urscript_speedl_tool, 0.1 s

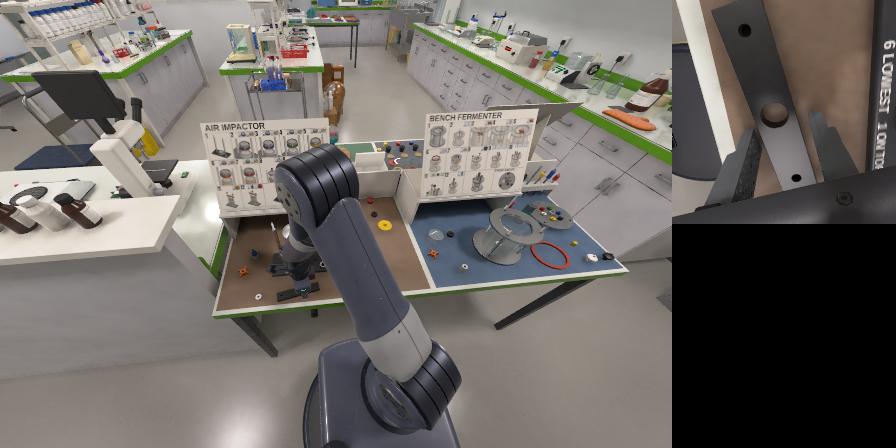R -112 738 342, -1 100 0, -29 0 96, 42. Base. Head -6 49. Camera 751, 0 75 66, 100 0 0

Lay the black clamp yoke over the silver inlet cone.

speedl(in_tool([0.000, 0.000, 0.000, 0.00, 0.00, 0.00]), a=5)
rq_move(210)
set_base([0.000, 0.000, 0.00])
set_head([0.00, 0.00])
